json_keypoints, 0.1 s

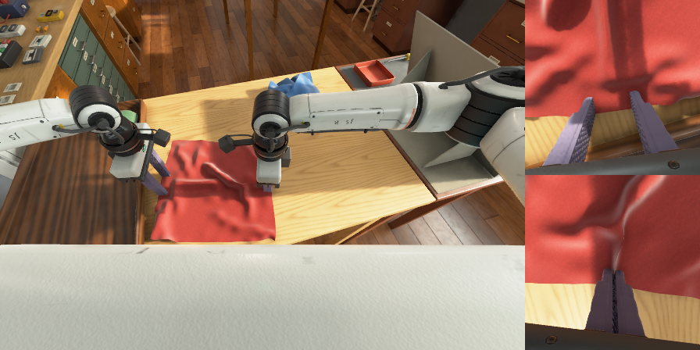R 387 -14 13, 0 0 -100, 100 -4 0, 2. L 398 278 13, 0 0 -100, -100 -8 0, 47. Base. Head 0 60. Camera 136 0 506, 50 0 -86, 0 -100 0
{"right": {"points": [386.2, -14.2, 133.3, 375.6, -13.4, 13.3, 397.6, -14.3, 13.3]}, "left": {"points": [398.0, 277.9, 133.3, 364.8, 275.4, 13.2, 431.8, 280.9, 13.4]}, "base": [0.0, 0.0, 0.000], "head": [0.001, 1.046]}

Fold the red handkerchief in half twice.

{"right": {"points": [386.5, -14.6, 130.3, 376.1, -14.1, 10.3, 397.2, -15.0, 10.3]}, "left": {"points": [396.2, 278.3, 128.3, 360.5, 275.6, 8.2, 432.3, 281.5, 8.3]}, "base": [0.0, -0.1, 0.000]}
